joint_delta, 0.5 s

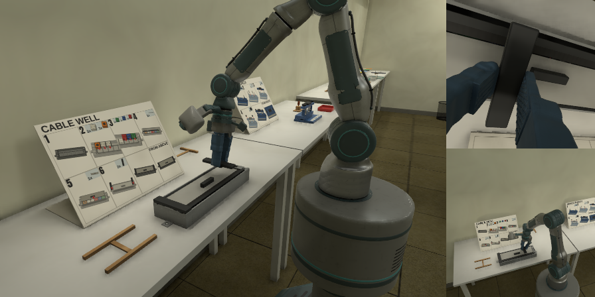R joints -30 10 128 19 39 3, 356 251 98, -5 21 -98, -22 95 22, 25. Torso joints 26. Base. Camera -299 871 469, 67 -66 -34, -70 -71 0

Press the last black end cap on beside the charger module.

R621486532494510383485 B500500500
